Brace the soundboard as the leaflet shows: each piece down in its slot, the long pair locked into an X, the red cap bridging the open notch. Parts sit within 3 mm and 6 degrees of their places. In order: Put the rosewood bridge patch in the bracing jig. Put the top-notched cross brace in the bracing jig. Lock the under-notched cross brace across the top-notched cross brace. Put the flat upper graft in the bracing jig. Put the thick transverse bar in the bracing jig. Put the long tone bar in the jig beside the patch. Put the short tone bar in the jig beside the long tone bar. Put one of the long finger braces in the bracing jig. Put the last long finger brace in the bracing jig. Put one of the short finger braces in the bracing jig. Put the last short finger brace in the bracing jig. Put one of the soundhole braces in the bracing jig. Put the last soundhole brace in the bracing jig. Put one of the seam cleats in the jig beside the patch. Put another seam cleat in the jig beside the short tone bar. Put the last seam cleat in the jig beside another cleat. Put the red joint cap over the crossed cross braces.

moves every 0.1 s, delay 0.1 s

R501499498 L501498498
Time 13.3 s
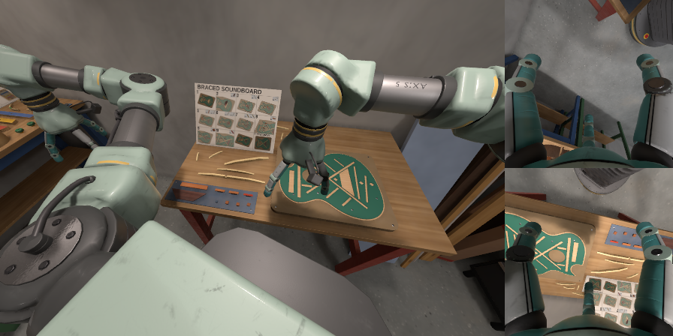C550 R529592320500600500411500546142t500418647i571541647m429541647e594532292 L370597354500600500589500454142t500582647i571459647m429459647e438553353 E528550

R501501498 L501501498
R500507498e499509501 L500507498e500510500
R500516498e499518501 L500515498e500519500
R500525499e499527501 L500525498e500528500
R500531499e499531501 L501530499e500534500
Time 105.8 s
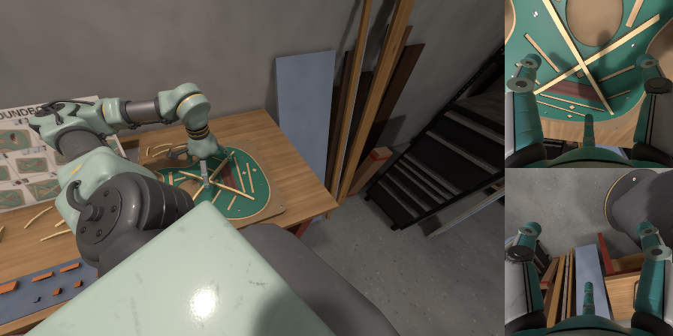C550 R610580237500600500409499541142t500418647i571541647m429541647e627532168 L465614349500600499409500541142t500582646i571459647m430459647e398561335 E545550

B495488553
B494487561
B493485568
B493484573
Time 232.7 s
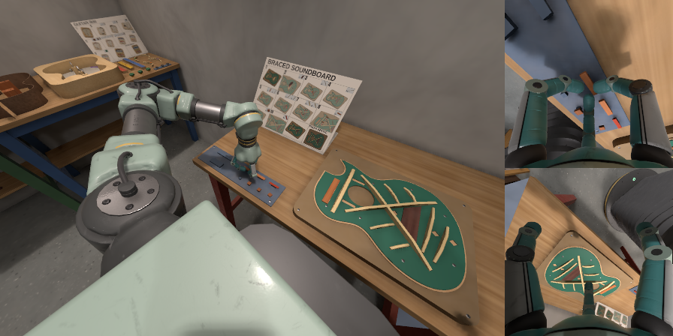C550 R610580237500600500409499541142t500418647i571541647m429541647e628532170 L499631359500600500561500580014t500515632i514492633m488493632e429560359 E545550

Lt500501500i496503500m499500500
Li495503500
L499497500i495503499
L499495500t500497498i499501498m503502498
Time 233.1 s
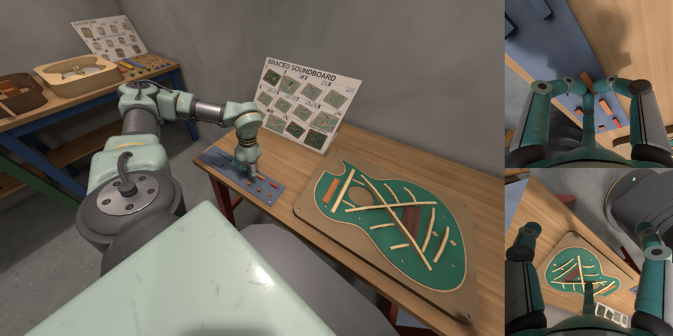C550 R610580237500600500409499541142t500418647i571541647m429541647e628532170 L499631359500600500561500580011t500516633i509494633m489494633e429560359 E545550

L499491500t500494497i499501497m505503497
L500488499t500495498
L500485499i500503499m503503499
L500484499i499503499m502503499
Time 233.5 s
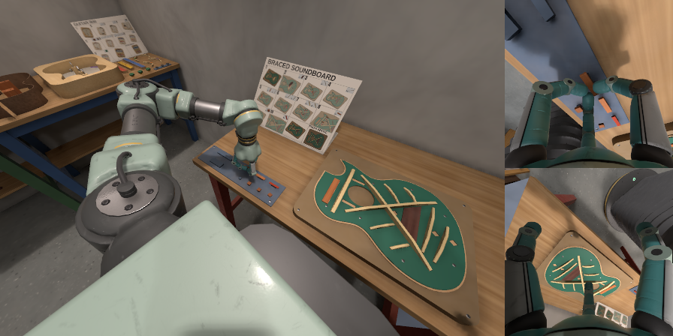C550 R610580237500600500409499541142t500418647i571541647m429541647e628532170 L499629359500600500561500580008t500515633i508494632m491494631e429560359 E545550

L499484500
L498486499
L499490499
hold
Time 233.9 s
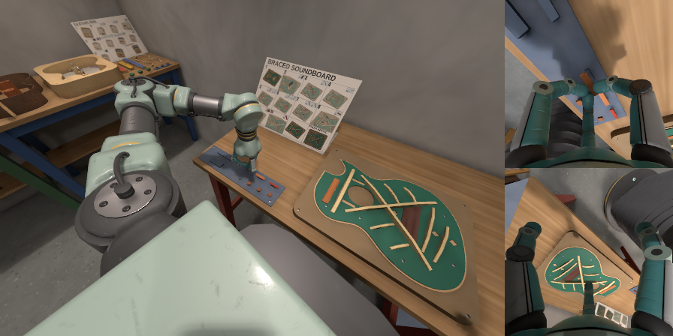C550 R610580237500600500409499541142t500418647i571541647m429541647e628532170 L499624359500600500561500580007t500516633i507494632m492494632e428558359 E545550

hold
hold
L505484497
L514472495
